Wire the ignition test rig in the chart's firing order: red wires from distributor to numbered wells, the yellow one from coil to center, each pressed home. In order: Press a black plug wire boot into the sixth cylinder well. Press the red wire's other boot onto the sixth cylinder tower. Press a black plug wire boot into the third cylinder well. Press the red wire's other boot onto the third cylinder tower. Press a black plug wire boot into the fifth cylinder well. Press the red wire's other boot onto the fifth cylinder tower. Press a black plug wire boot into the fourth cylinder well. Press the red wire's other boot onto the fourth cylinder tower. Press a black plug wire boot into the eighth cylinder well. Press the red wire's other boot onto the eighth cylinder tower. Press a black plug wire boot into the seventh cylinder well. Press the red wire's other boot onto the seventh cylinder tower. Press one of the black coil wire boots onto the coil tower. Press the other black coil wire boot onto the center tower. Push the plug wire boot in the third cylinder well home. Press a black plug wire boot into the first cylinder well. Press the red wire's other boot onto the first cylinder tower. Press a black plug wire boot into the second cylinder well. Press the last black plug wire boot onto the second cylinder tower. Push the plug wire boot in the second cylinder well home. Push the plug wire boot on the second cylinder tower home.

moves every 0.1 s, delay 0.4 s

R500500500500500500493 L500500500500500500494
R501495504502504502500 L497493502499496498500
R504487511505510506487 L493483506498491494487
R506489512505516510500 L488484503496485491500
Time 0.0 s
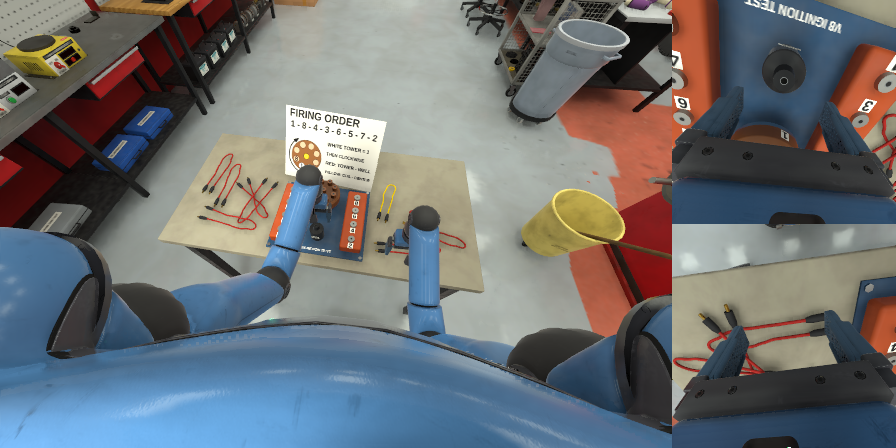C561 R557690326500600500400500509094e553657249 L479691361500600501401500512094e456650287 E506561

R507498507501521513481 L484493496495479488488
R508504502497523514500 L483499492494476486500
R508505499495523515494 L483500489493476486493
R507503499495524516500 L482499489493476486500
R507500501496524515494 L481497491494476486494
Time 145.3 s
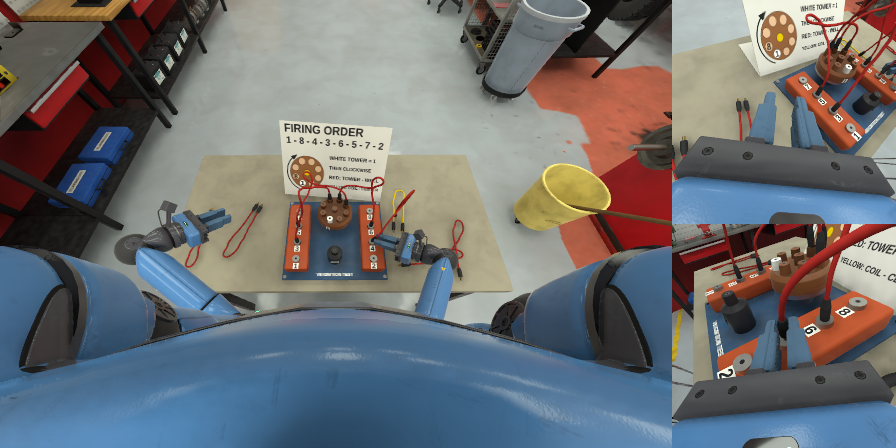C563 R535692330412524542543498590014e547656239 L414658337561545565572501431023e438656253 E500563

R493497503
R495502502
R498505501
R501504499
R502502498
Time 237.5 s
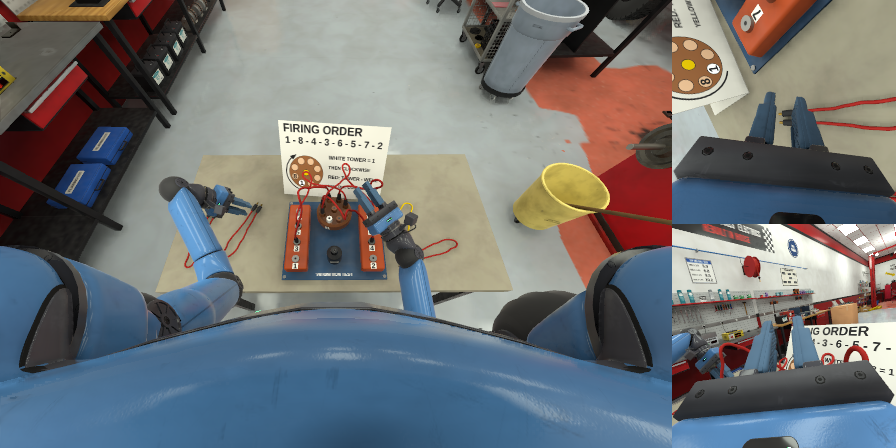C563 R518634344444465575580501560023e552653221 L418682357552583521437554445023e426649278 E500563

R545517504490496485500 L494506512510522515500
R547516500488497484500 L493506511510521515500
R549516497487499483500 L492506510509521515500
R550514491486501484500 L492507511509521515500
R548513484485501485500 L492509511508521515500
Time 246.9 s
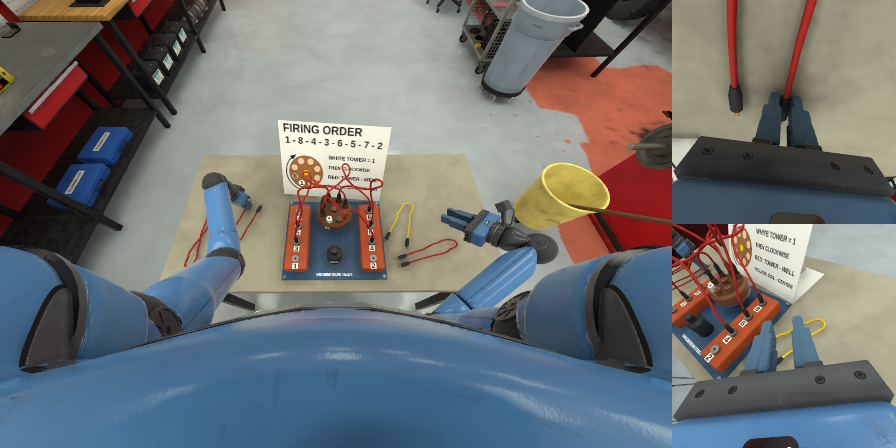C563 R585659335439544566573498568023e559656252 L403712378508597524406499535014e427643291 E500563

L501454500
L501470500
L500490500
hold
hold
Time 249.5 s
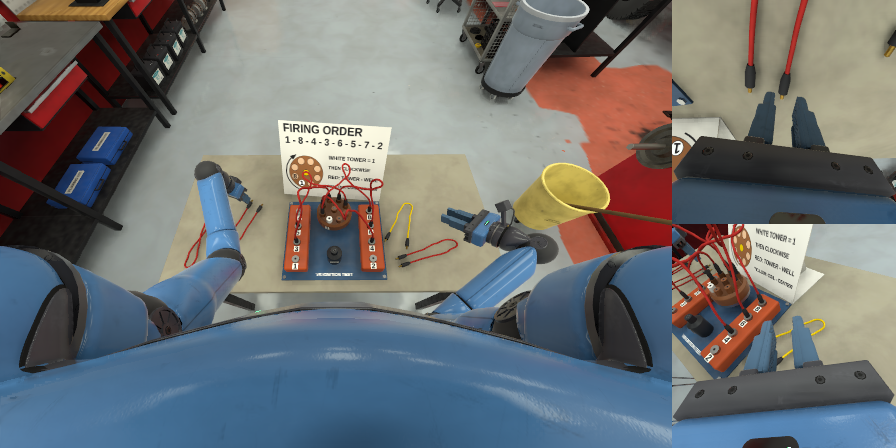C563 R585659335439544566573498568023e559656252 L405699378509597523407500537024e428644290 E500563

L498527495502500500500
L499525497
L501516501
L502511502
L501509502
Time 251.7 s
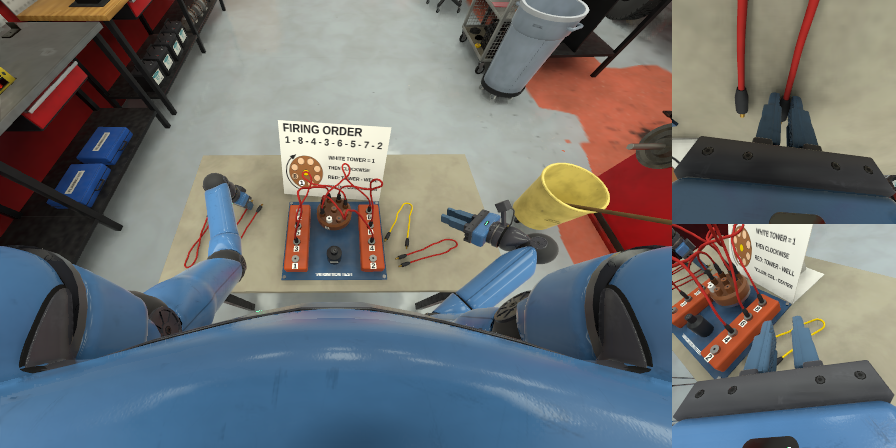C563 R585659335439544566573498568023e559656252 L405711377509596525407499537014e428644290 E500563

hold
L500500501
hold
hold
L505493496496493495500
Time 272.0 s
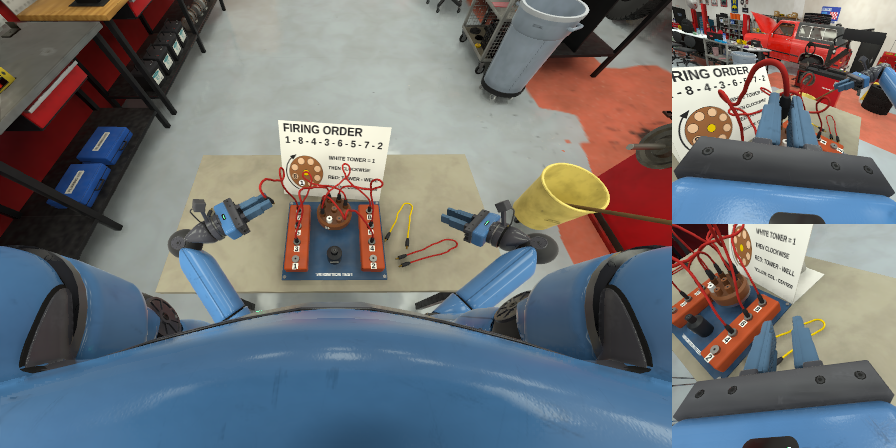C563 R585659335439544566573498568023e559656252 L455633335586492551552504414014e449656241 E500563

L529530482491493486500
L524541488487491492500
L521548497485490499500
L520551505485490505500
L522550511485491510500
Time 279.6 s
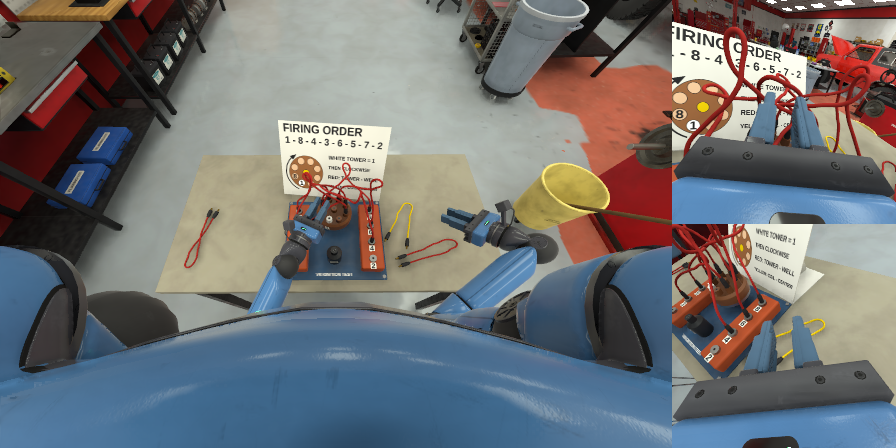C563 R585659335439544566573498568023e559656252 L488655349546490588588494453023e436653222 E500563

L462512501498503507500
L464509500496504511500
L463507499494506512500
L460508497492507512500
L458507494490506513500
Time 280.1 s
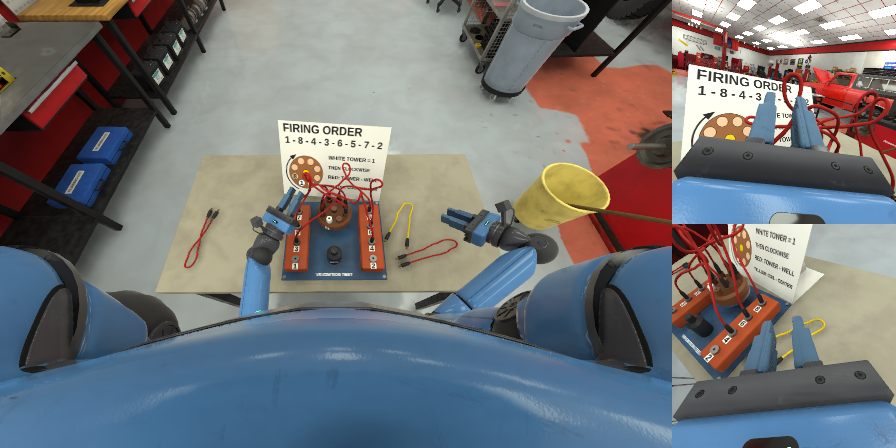C563 R585659335439544566573498568023e559656252 L466651354550470581585500447023e446655229 E500563

L457506491487506513500
L457502488485506514500
L459496486484504515500
L460496483483502515500
L461499479482501512500
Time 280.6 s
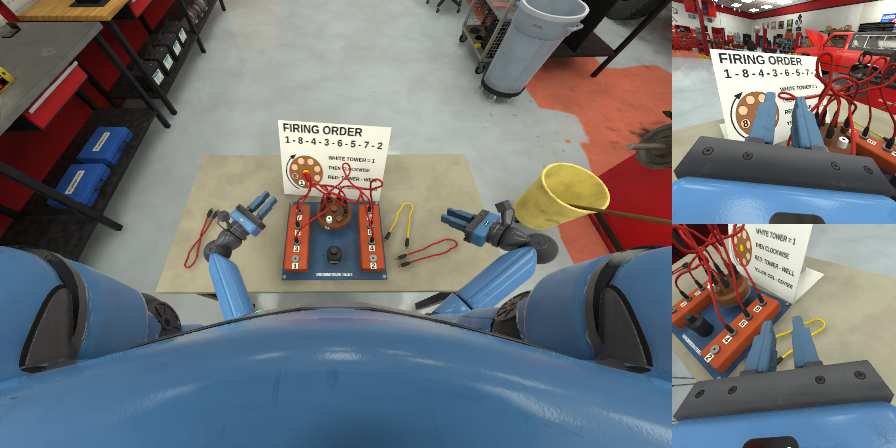C563 R585659335439544566573498568023e559656252 L445656352563493577577511438023e449656239 E500563

L465502477483499508500
L473506478486498505500
L484506484491499503500
L494502493496500501500
hold
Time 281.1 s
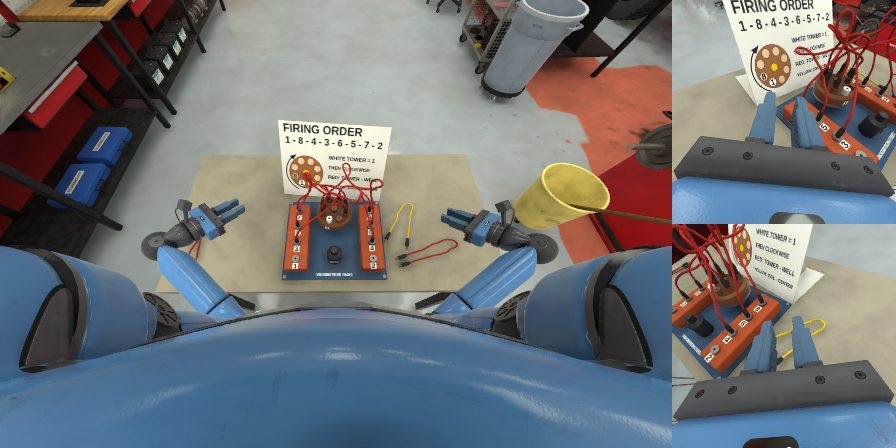C563 R585659335439544566573498568023e559656252 L421656344565533569571508430023e440656251 E500563

hold
hold
hold
B498502500
B493509500
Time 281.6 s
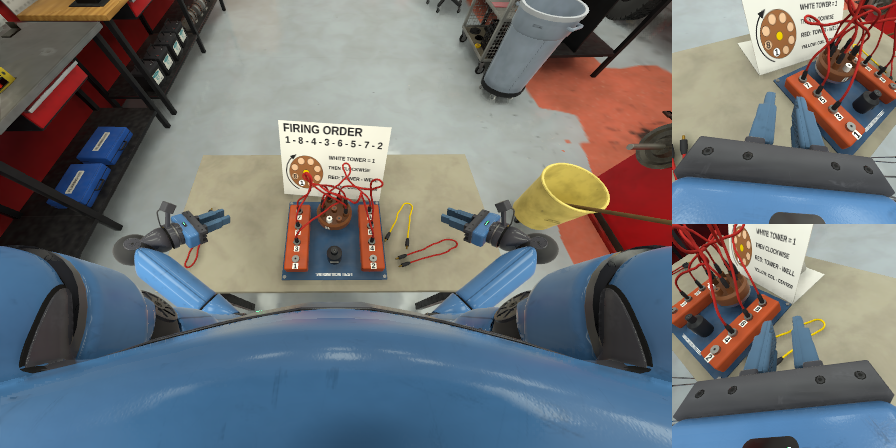C563 R585659335439544566573498568023e559656252 L413658337561546564572501431023e437656253 E500563

B487517501
B481525501
B477530501
B476532501
B476531502
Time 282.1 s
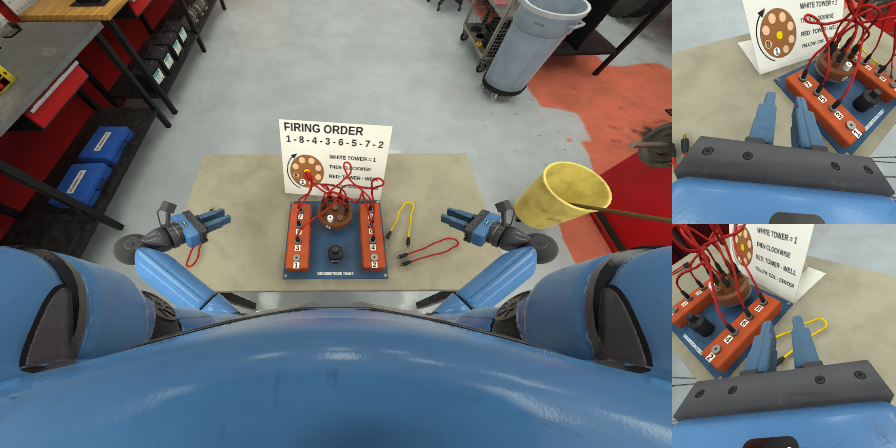C563 R585659335439544566573499568023e558656251 L412658336561546564572501430023e437656252 E500563

B479527502
B485521501
B491512500
hold
hold
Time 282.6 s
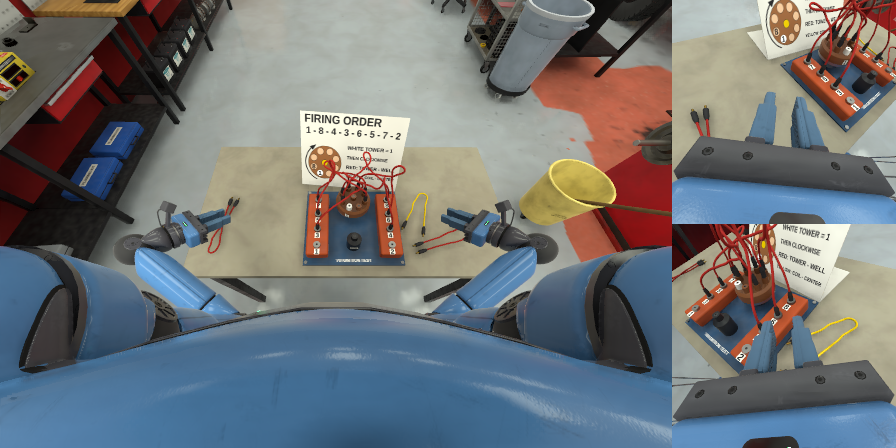C563 R586658336439544566573498568023e562656254 L414658337562545564572501430023e440656255 E500563

hold
hold
hold
hold
R502513506491503499500
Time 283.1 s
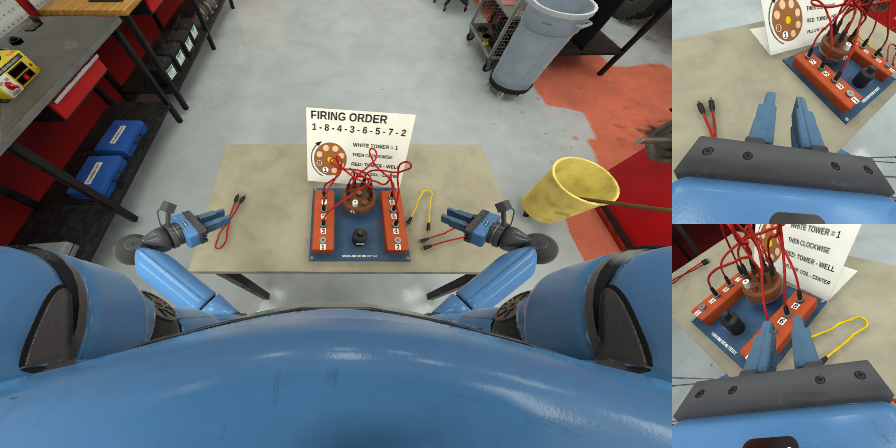C563 R585659335439544566573498568023e559656252 L413658337562546564572501430023e437656252 E500563

R507527513481506499500
R511529517477509496500
R513526518477511493500
R512524516477511492500
R511524514477511492500
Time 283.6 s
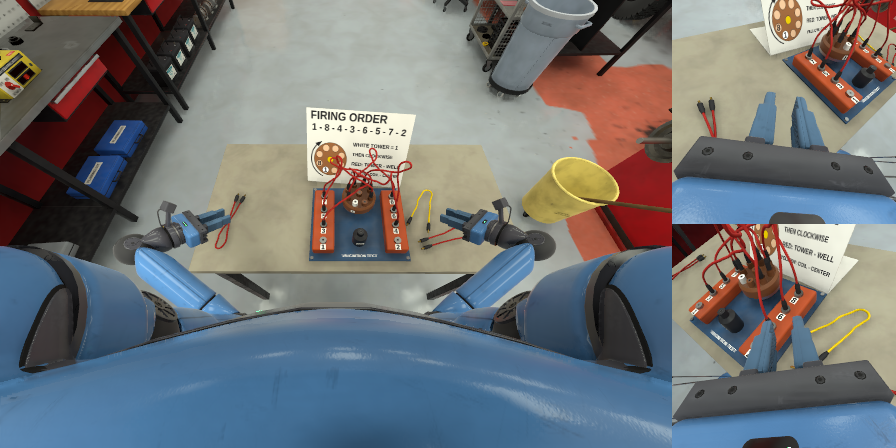C563 R586663338442551563575504566023e560656253 L413658337562546564572501430023e438656253 E500563

R510524514476511492500
R509524513476511492500
R508524512477512492500
R507524512478512491500
R504523509478512490500
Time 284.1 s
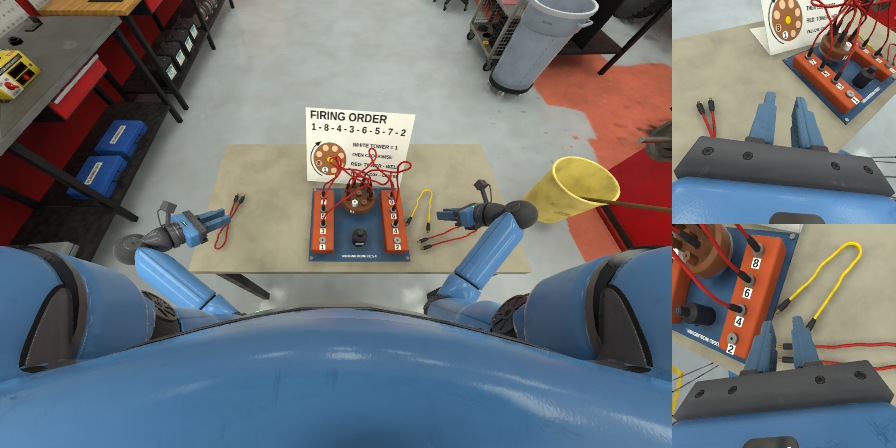C563 R592677346460581543588520543023e565654262 L413658337561546564572501430023e437656253 E500563

R500520506477512490500
R497515503477512490500
R496512501478511489500
R496513498481510490500
R496514496484508491500
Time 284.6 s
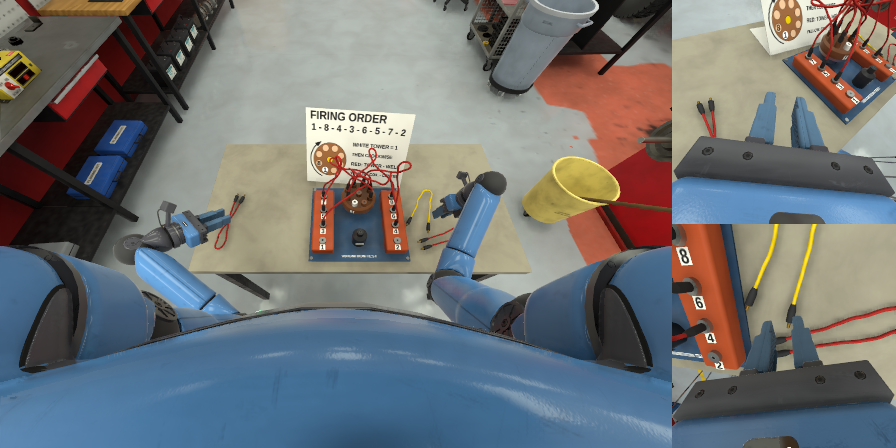C563 R595690352481598509598518513023e569649277 L413658337561546564572501430023e437656252 E500563

R498509497491504495500
R499502499
R500499499500500500500
hold
R500502500
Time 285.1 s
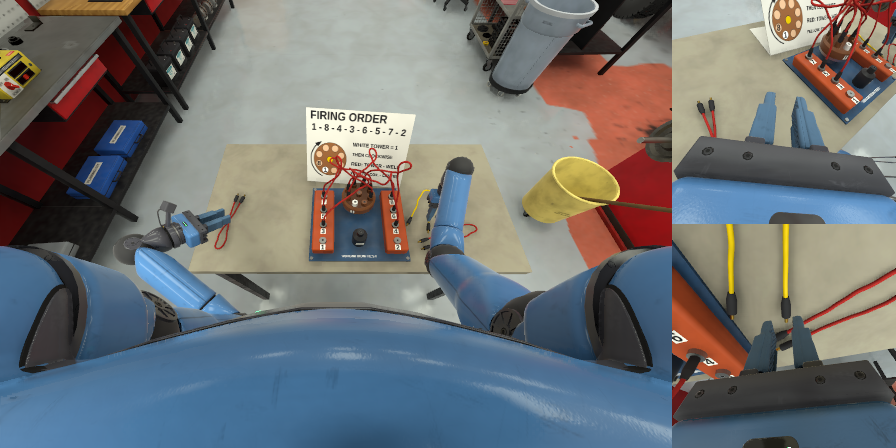C563 R593697352497597474600501491023e568643292 L413658337561546564572501430023e437656252 E500563

R501514501502499500500
R502526501503497500500
R501525499
R501517497
R501511497
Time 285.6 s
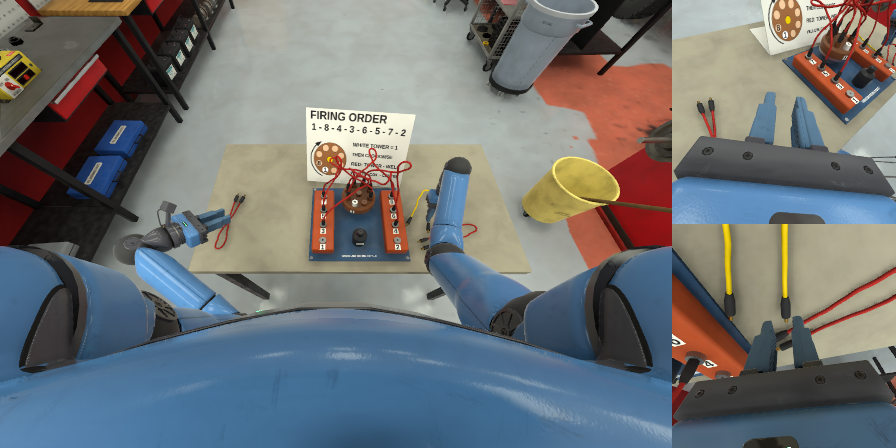C563 R593698353497597474600500491023e568642293 L413658337562546564572501430023e437656253 E500563

R500509497
R499506498
R500504499
hold
hold
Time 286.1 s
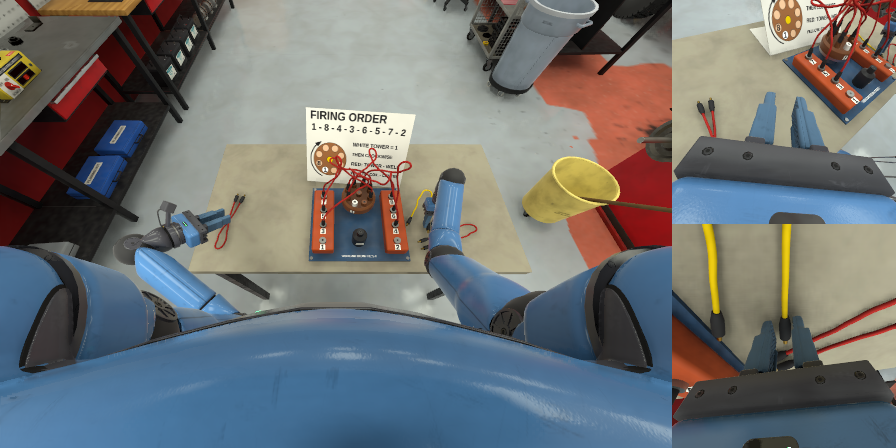C563 R593709352498597476600501493023e568643291 L413658337561546564572501430023e437656252 E500563

R500500499500500500477
hold
hold
hold
hold
hold
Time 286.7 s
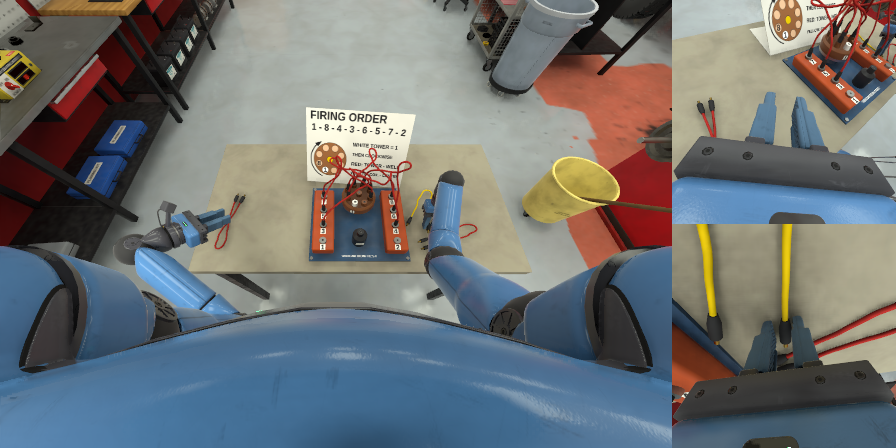C563 R593711351498597476600501493023e568643291 L413658337562546564572501430023e437656252 E500563

R499499500
R499491500
R500482501
R500473500
R500469499
R500479499
hold
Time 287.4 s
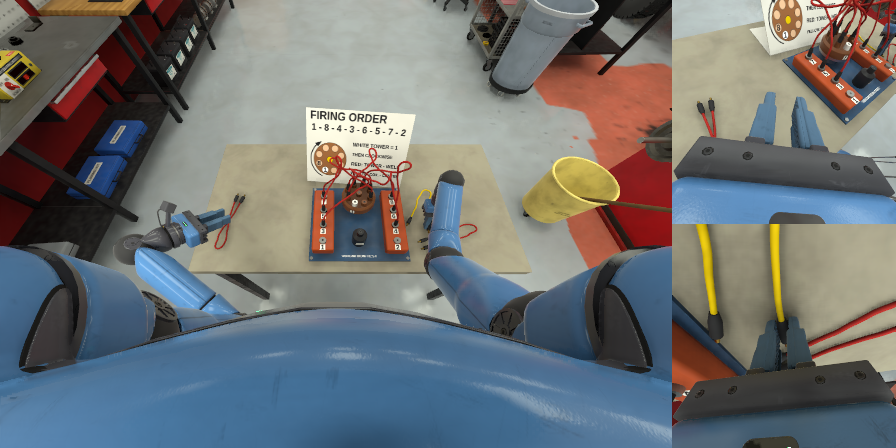C563 R593709351498597476600501493014e568643291 L413658337562546564572501430023e437656252 E500563

hold
hold
hold
hold
R501499500
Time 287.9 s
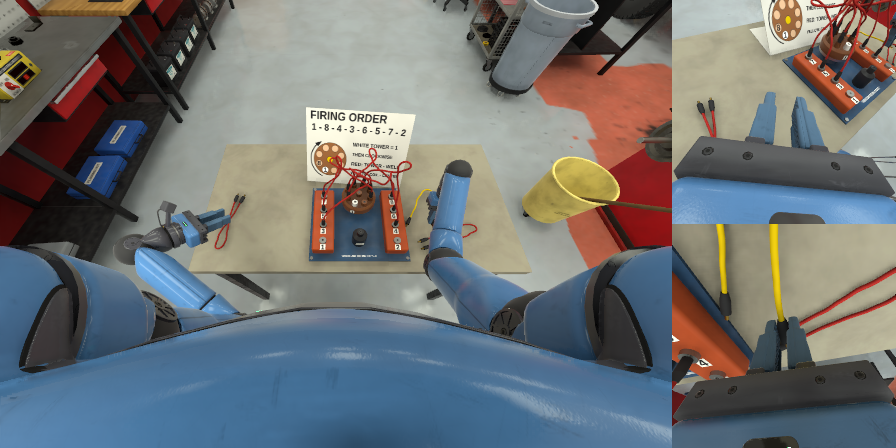C563 R593698351498597476600500493014e568644290 L413658337562546564572501430023e437656253 E500563

hold
hold
hold
R500494497508496504500
R501488494516493509500
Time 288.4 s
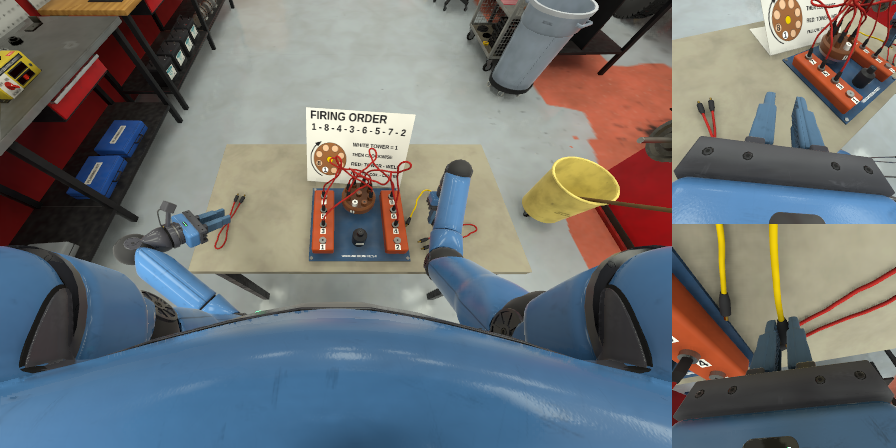C563 R593698351498597476600501493014e568644290 L413658337562546564572501430023e437656253 E500563

R501486491519491511500
R500487489521490510500
R498487486523490509500
R496486484523490509500
R493485482523490509500
R489483480523490508500
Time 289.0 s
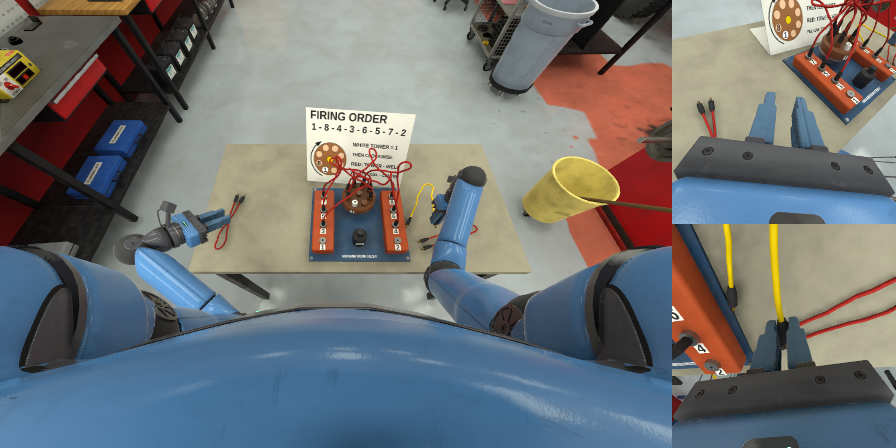C563 R594694349489599495599511504014e567648280 L413658337562546564572501430023e437656252 E500563

R484481479523490508500
R477480481522490508500
R465483488520488509500
R454486496518486509500
R448491503515485509500
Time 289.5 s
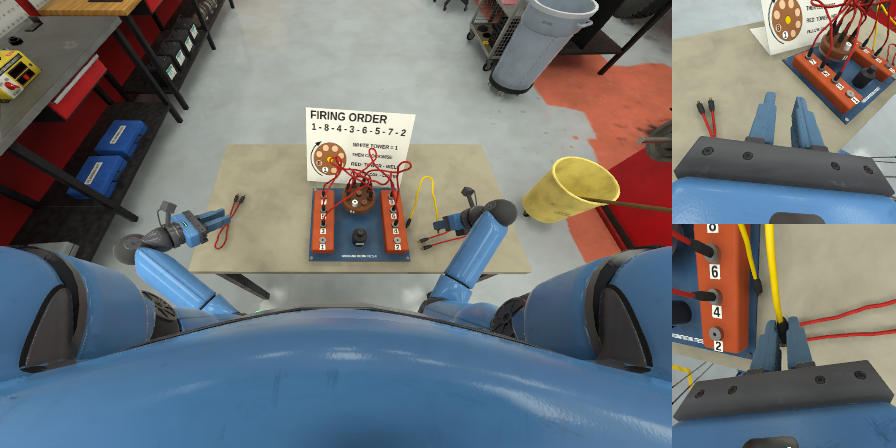C563 R591686339471589534593519530014e561655259 L413658337562546564572501430023e437656252 E500563

R445496507513484509500
R443499507513483509500
R442499504513484509500
R444499499514486509500
R447499496516487509500
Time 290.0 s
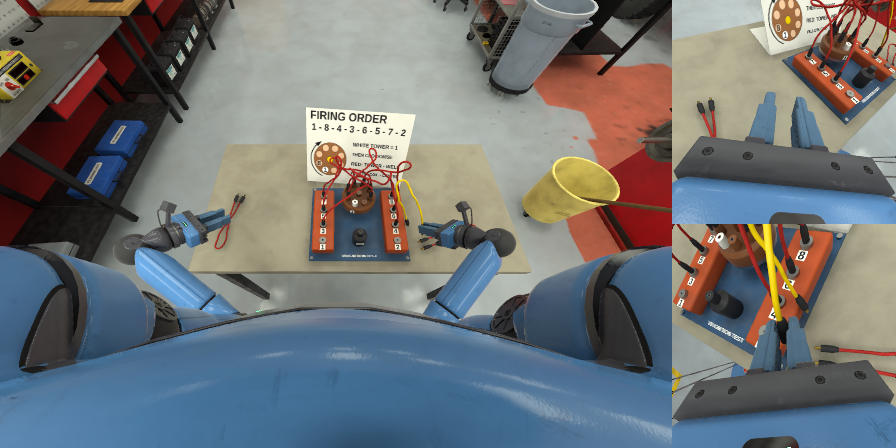C563 R571678334448567553580517558014e550656245 L413658337562546564572501430023e437656253 E500563

R449501496517489509500
R451504498515492509500
R460507501511496507500
R471509503506498504500
R484507503
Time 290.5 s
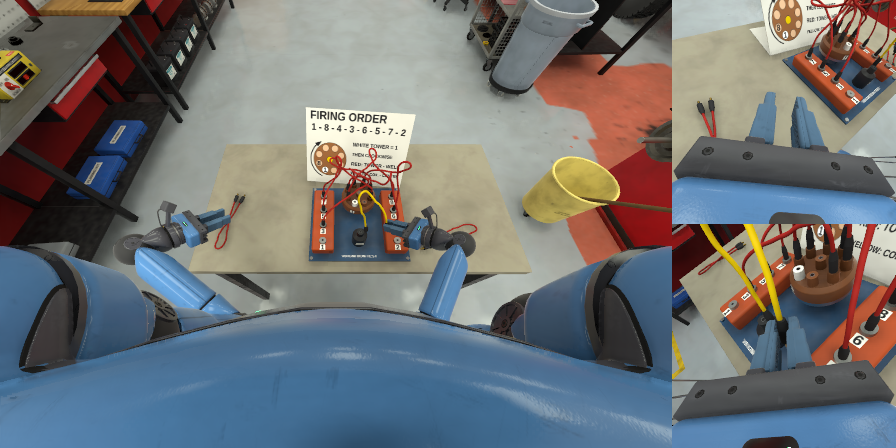C563 R540678336424542549558508581013e547656237 L413658337561546564572501430023e437656252 E500563

hold
hold
hold
hold
hold
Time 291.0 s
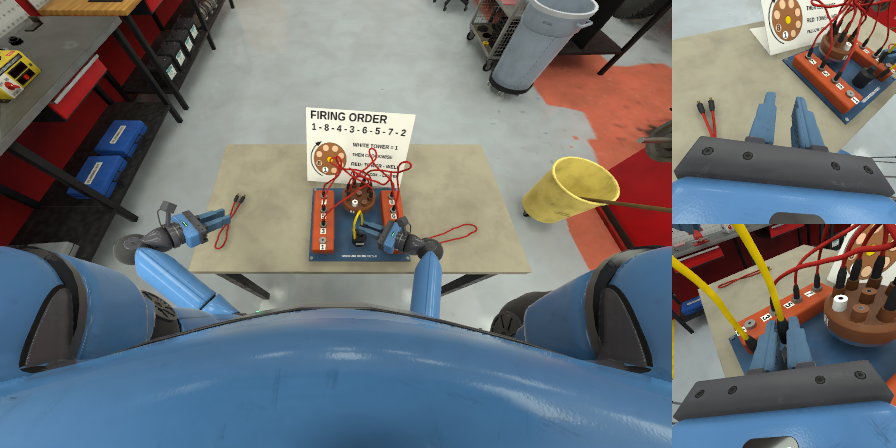C563 R521681337417526549550499586014e548655232 L413658337561546564572501430023e437656252 E500563

hold
hold
hold
hold
hold
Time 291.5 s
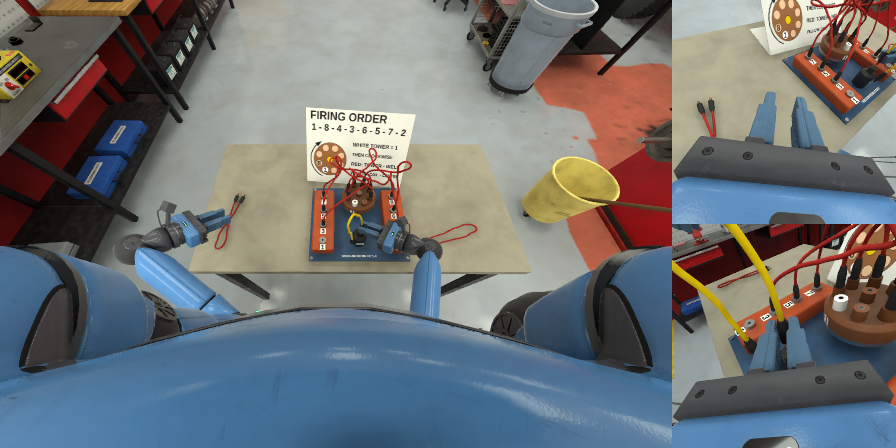C563 R521681337417526549550499586013e548655232 L413658337562546564572501430023e437656253 E500563

hold
hold
hold
hold
hold
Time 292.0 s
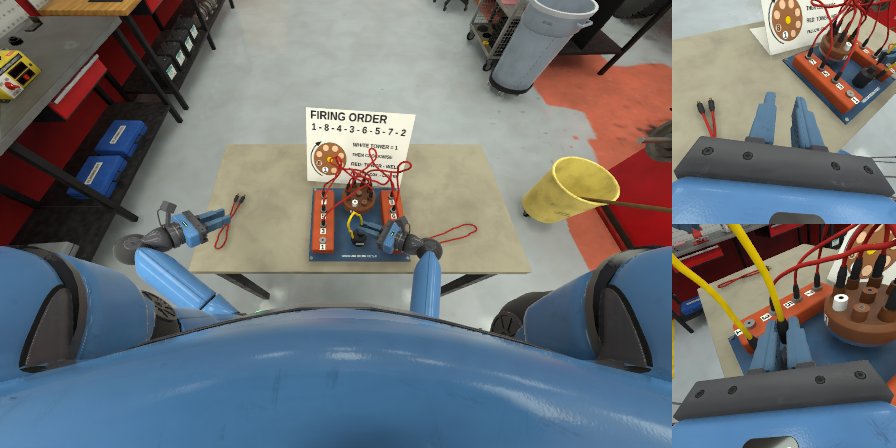C563 R521681337417526549550499586013e548655232 L413658337562546564572501430023e437656253 E500563

hold
R499506500
R499511500
R500509498
R502503496
R503502498
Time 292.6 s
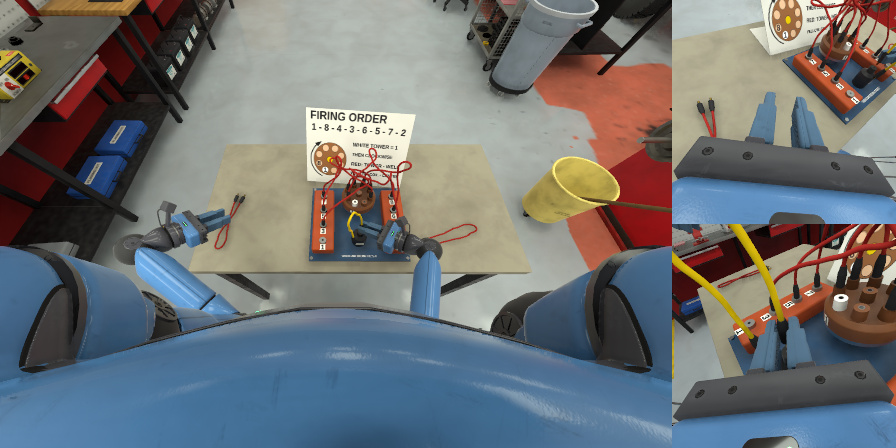C563 R521681337417526549550499586013e548655232 L413658337562546564572501430023e437656253 E500563

R503503501
R500503502
R497503501500500499500
R498505499
R499509499
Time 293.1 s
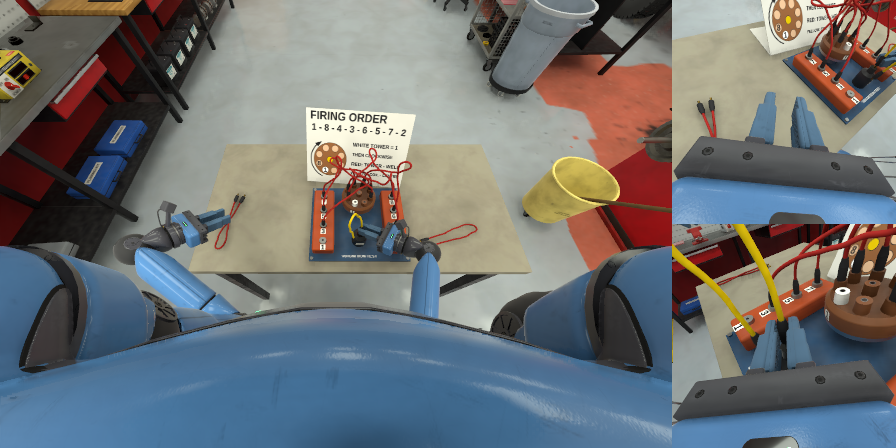C563 R521684336417525549550498586013e548655232 L413658337562546564572501430023e438656252 E500563

R500511499
R499511499
R499510499
hold
R499507499498500499500
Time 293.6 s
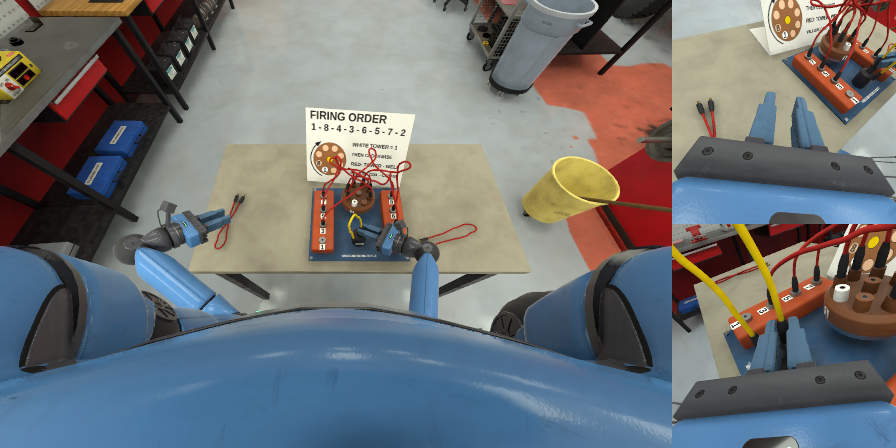C563 R521686337417525549550498586013e548655233 L413658337561546564572501430023e437656253 E500563

hold
hold
hold
hold
R499503499
